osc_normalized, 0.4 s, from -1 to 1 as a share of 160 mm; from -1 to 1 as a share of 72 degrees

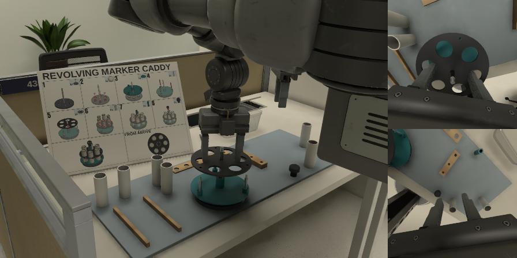R 450 -270 955, -1 0 -100, 70 -71 -1, 40. L 443 -15 868, 0 0 -100, -61 -79 0, 69. Base. Camera -41 581 1268, 64 -66 -39, -71 -70 3

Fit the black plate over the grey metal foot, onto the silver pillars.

[0.000, 0.000, 0.000, 0.000, 0.000, 0.000, 0.26, 0.002, -0.003, -0.062, 0.000, 0.000, 0.000, -0.08, 0.000, 0.000, 0.000]
